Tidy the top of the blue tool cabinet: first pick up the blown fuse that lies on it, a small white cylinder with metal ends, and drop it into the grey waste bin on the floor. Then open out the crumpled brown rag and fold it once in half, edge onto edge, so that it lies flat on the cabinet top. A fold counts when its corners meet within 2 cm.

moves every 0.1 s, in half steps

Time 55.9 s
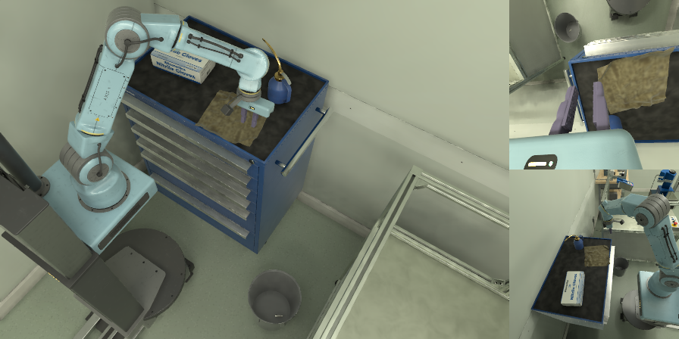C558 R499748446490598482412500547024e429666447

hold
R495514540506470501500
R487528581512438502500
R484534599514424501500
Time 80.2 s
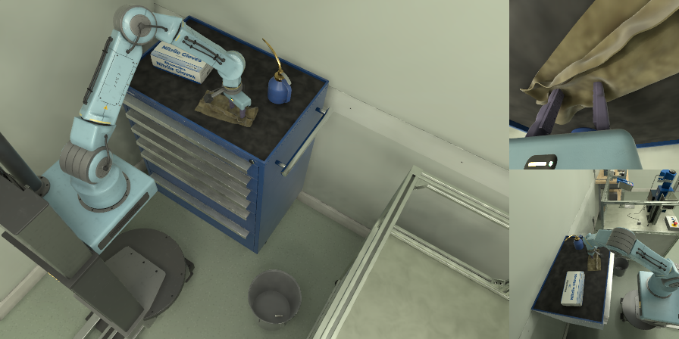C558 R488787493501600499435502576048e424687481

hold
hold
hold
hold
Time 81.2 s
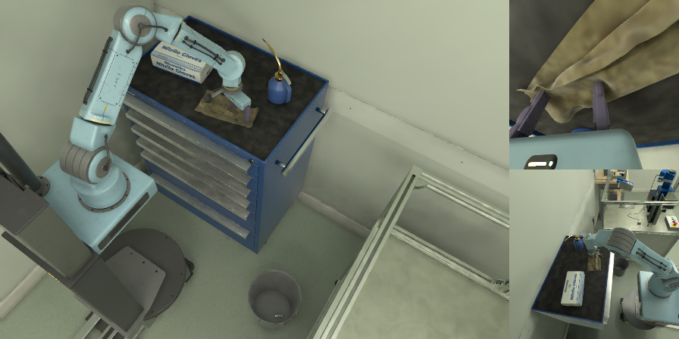C558 R488787493500600498435502576072e424687481

R488434498500510502485e466468488
R474428497499518504500
R464444497497526506481
R458450496497530506500
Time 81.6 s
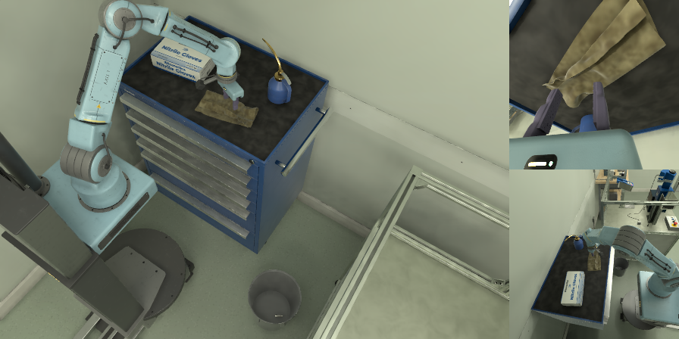C558 R481772493498600497447501585045e416680478

R454452494499532506482
R454450494499532508500
R456450496499530508482
R456450496499530508500
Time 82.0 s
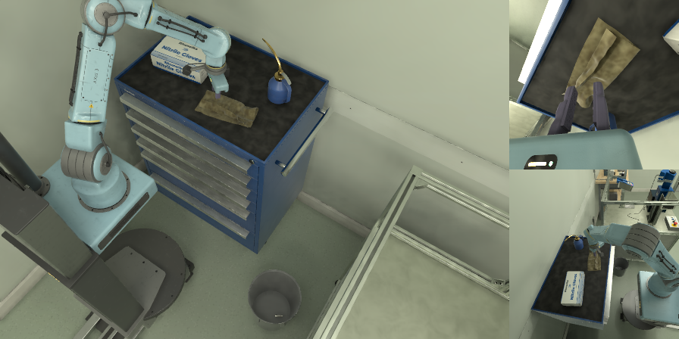C558 R472761492492600498469499595021e407673474

R458454496499528508500
R476472498497518504500
hold
hold
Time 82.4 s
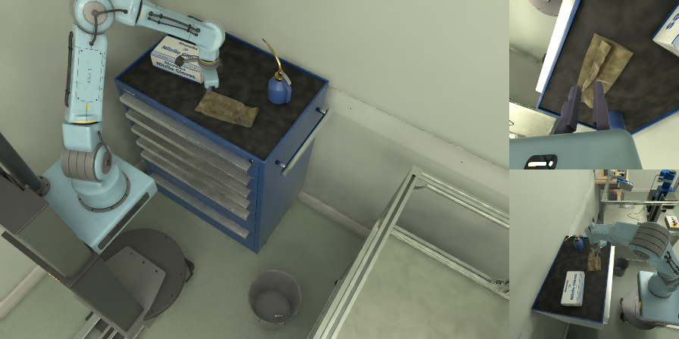C558 R467756491490599498480500598020e402670471

hold
R502534521499528496492e493530539
R507568542498556491487e486558575
R509584552496564489500
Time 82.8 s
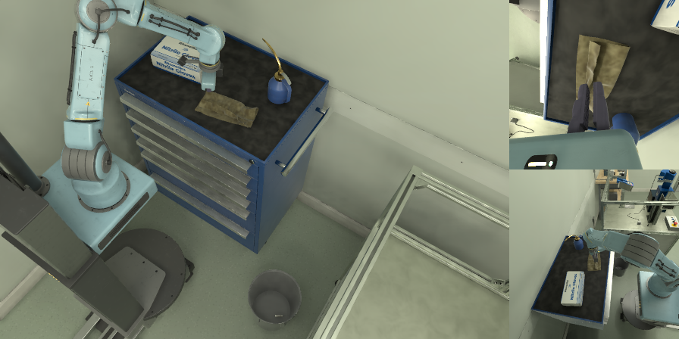C558 R468766497493600499506502600004e400676479

R510580545498562487493
R508578532498546489500
R504580523499528494500
R504566511500514498500
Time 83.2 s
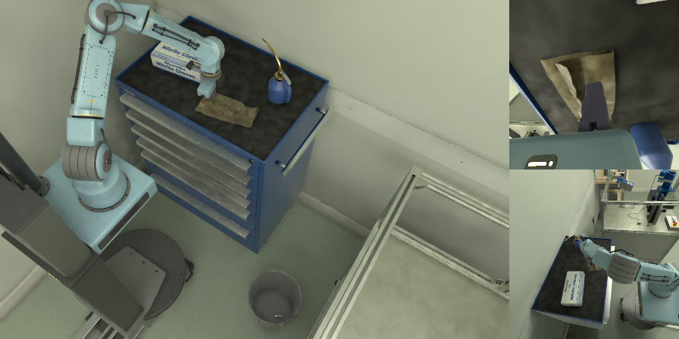C558 R469783504499600498535502594000e399691493

R502544502
R500522500
R498508502500500500524
hold
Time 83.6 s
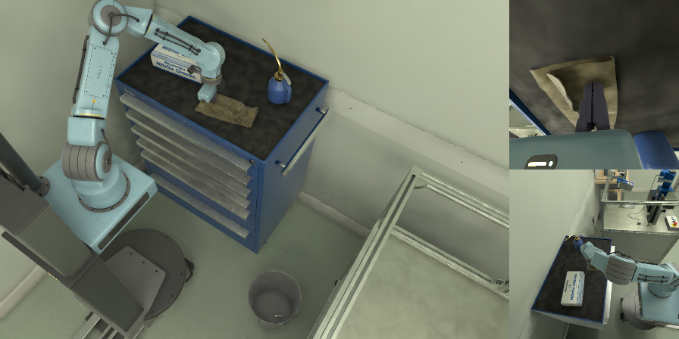C558 R470787504499600499537502593005e400695495

hold
hold
hold
hold
R500502500500498500524
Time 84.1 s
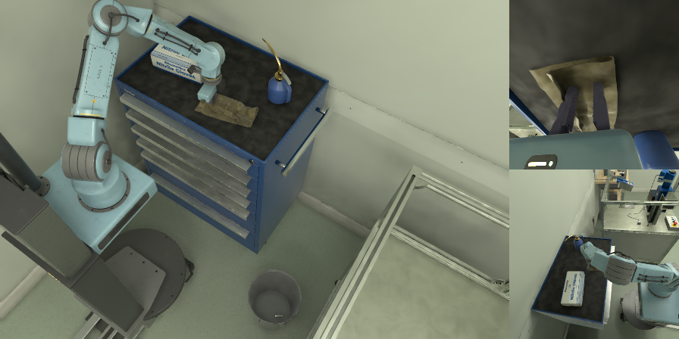C558 R470787504499600499537502593024e400695495

hold
hold
hold
hold
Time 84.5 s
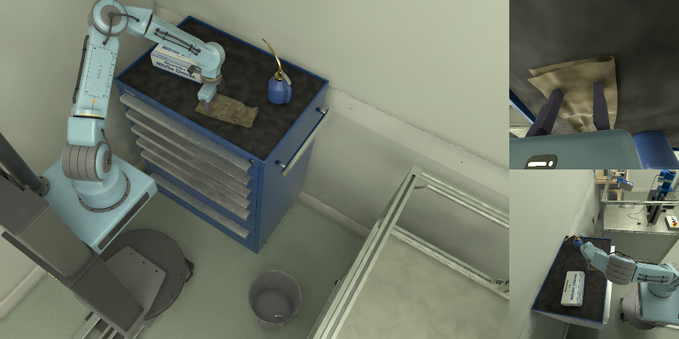C558 R470787504499600499536502593048e400694495

hold
R500502500500500500524
Re495506505
hold
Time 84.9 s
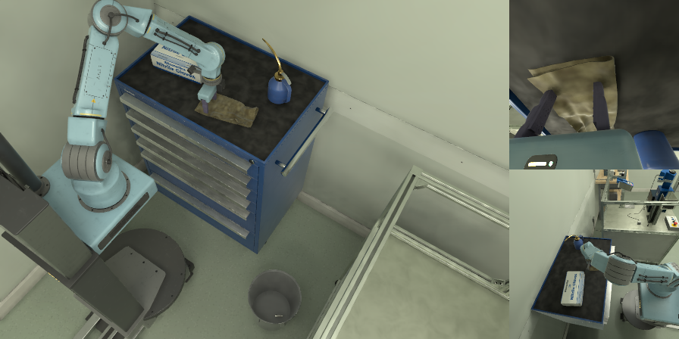C558 R470787504499600499536501593066e400695496

hold
hold
hold
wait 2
R493456505502498502492
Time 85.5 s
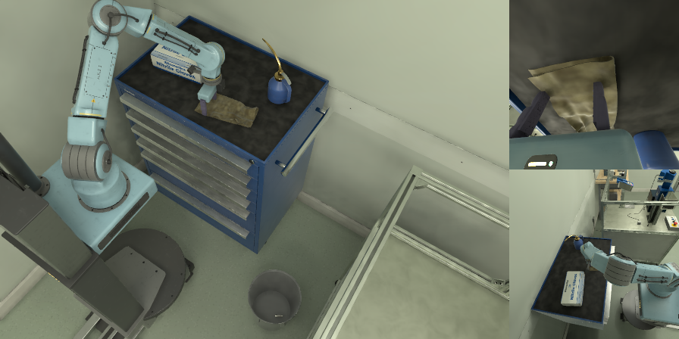C558 R469786504499600499536502593072e400695496

R482410507503494507470
R472392511504490509500
R464400518504486513460
R460402521506484513471e482446452
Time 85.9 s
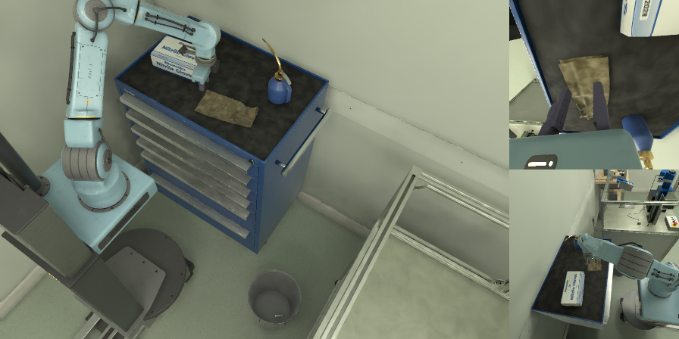C558 R463764507492600501528501596028e396682486

R460404519508486514500
R475440512504490509500
R493480505
hold
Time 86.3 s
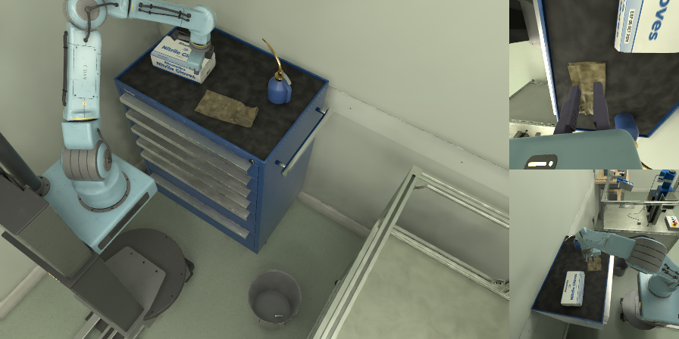C558 R459754509487599503523500597020e394675479

hold
hold
hold
R533512484498508498496
R567524468497514495492
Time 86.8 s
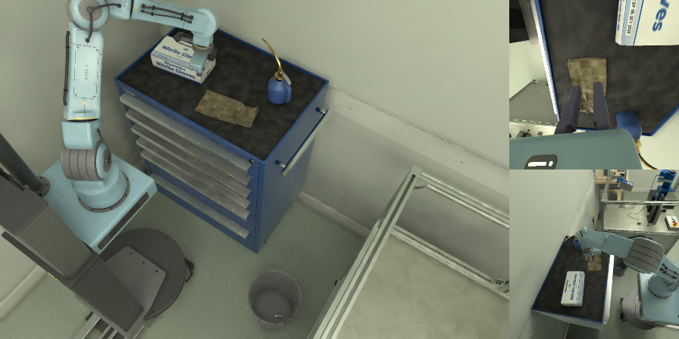C558 R463755507488599503526500596016e395676480

R583530460497516493500
R580528462497516493496
R578528461498518491500e551534520
R580530462498518491500e552538518
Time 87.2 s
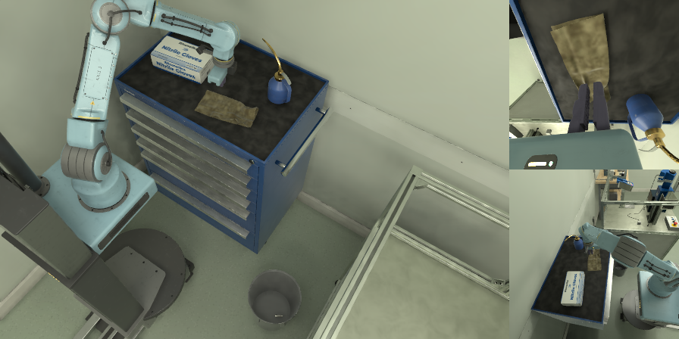C558 R481762498493600502538501592007e407683484

R578528461497516493500e555536512
R579526459497516493493e557536508
R579526459498516491500
R572526464497516493500
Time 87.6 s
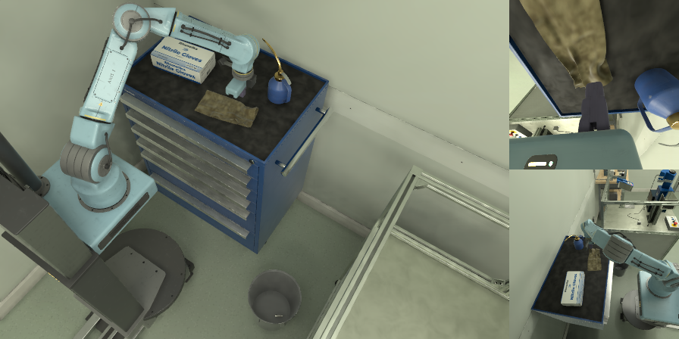C558 R498768490499600500549500587000e420691486

R545516478499510496500
R516506493
hold
hold
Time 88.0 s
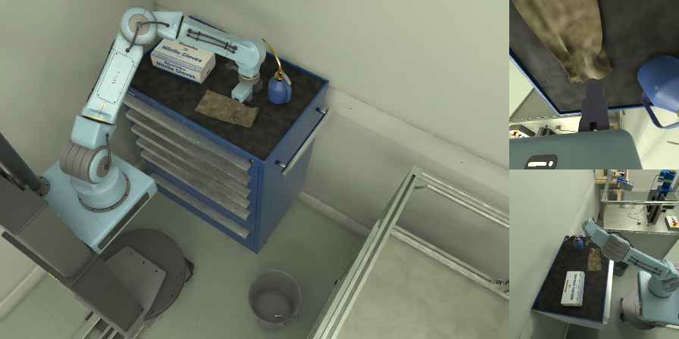C558 R502769488500600500552500586000e424693486

R508524499500492500500
R516548501500486500500
R518556503500486500500
R515546507500490500500
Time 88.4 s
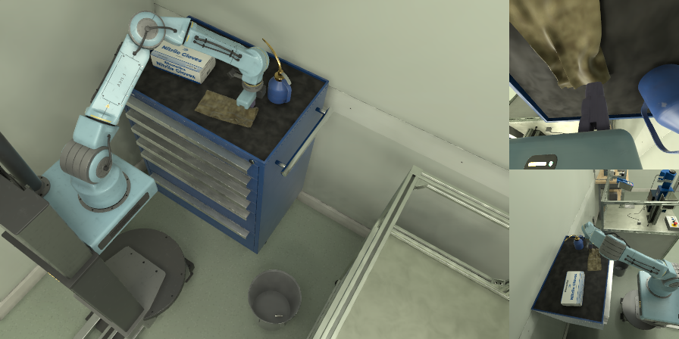C558 R505778489500600500544500590000e428697487

R510536512500494500500
R507532516
R505526515
R506518513
